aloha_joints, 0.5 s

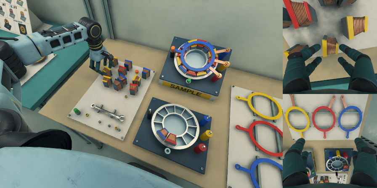R joints 134 74 -119 112 -75 98 36, 414 -340 1131, 0 0 -100, -100 0 0, 112, tips 19 -66 131, 19 66 131, -19 66 131, -19 -66 131. L joints 73 63 -82 81 83 -81 6, 509 403 931, 0 0 -100, -98 21 0, 42, tips 19 29 131, 19 -29 131, -19 -29 131, -19 29 131. Torso joints 754. Base. Camera 119 27 1441, 51 21 -83, 38 -93 0
[1.273, 1.105, -1.437, 1.420, 1.457, -1.419, 0.098, 0.38, 0.019, 0.029, 0.131, 0.019, -0.029, 0.131, -0.019, -0.029, 0.131, -0.019, 0.029, 0.131, 2.333, 1.291, -2.075, 1.946, -1.302, 1.717, 0.627, 1.00, 0.019, -0.066, 0.131, 0.019, 0.066, 0.131, -0.019, 0.066, 0.131, -0.019, -0.066, 0.131, 0.754, 0.000, 0.000, 0.000]

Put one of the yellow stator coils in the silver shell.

[1.269, 1.105, -1.438, 1.422, 1.455, -1.413, 0.101, 0.30, 0.019, 0.024, 0.131, 0.019, -0.025, 0.131, -0.019, -0.024, 0.131, -0.019, 0.024, 0.131, 2.333, 1.291, -2.075, 1.947, -1.302, 1.717, 0.628, 1.00, 0.019, -0.066, 0.131, 0.019, 0.066, 0.131, -0.019, 0.066, 0.131, -0.019, -0.066, 0.131, 0.754, 0.000, 0.000, 0.000]
